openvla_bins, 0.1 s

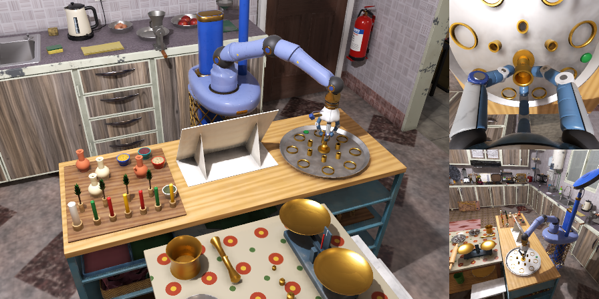R 461 -66 1918, 0 81 59, 20 -58 79, 33, tips 0 -27 147, 20 12 147, -21 12 147. Base. Camera 1176, 0 -81 -59

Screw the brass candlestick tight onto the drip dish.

128 128 128 128 128 128 28 128 130 127 126 127 127 129 128 127 128 128 128
